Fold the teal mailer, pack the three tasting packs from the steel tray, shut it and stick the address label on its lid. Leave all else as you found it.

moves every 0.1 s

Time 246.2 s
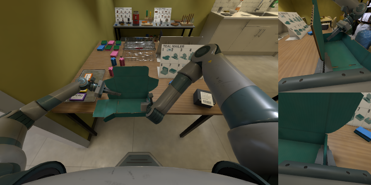C550 R521648356497562578600500503009e577555342 L468640362591542501503497400003e365601288 E500550

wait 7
R501502503501501500506
hold
R502503503
R502504503
R502505503
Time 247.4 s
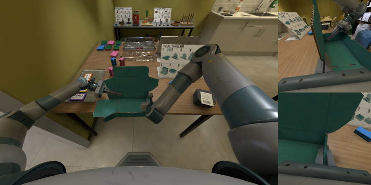C550 R521648356497562578600500503009e578555343 L468640362591542501503497400003e365601289 E500550

R501507503
R501508503
R501509503
R501509502
R502509502
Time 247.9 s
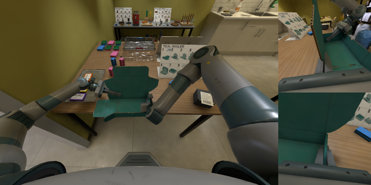C550 R521650357498561579600500503009e577556343 L468640362591542501502497400003e365601289 E500550

R501509502
R501510501e495506500
R501510501
R502510501
L503501497
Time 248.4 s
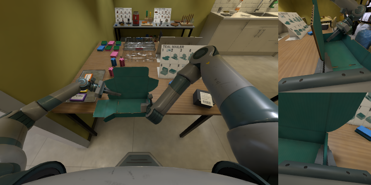C550 R521652357498563578600500503009e577557343 L468640362591542501502497400003e365602289 E500550

R502509501
hold
hold
hold
hold
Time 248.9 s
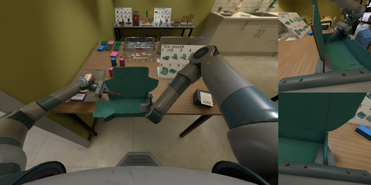C550 R521652356498564577600500503009e577556343 L468640362591542501502497400003e366602289 E500550

R501507502504501500500
R501508502
hold
R501508502505501500500
hold
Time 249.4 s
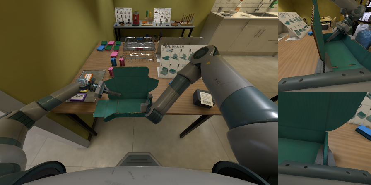C550 R521652356498564577600500503009e577557343 L468641362591542501502497400003e365602289 E500550

hold
R501508502e489513500
R501509503506501500500
Re486512501
hold
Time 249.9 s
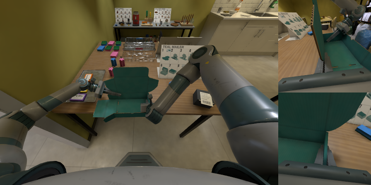C550 R521652357498564577600500503009e576556343 L468641362591542501503497400003e365602289 E500550

hold
hold
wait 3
R501509503507501500500e487515501
R500509504
R500509504508501500500e481515501
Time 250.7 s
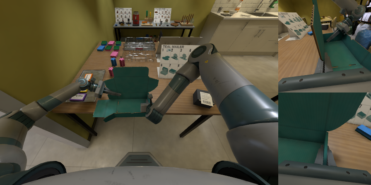C550 R521652357498564577600500503009e574554343 L468640362591542501503497400003e365602289 E500550

Re479514501
R501509505
R501510505509501500500e479516501
hold
R501510506510501500500e480519501
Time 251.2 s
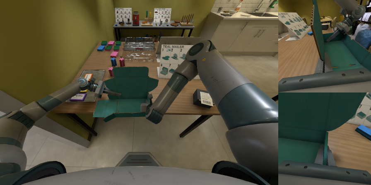C550 R521652357498563577600500503009e570551344 L468640363591542501503497400003e365602289 E500550

hold
hold
hold
hold
hold
R501510505509501500521
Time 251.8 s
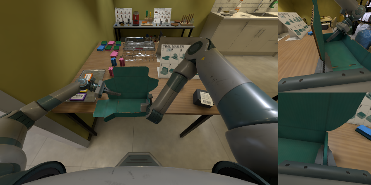C550 R521652357498563577600500503009e569550344 L468640363591542501503497400003e365602289 E500550

hold
hold
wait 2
R503508507
R503507506
R503505506509502498500
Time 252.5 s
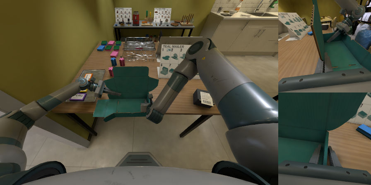C550 R521652356496564577600501504030e570550344 L468640363591542501502497400003e365602289 E500550

R503504505
R503502505508502499500
R502500504507502499500
R503498503506502499500
R503497502505501499500
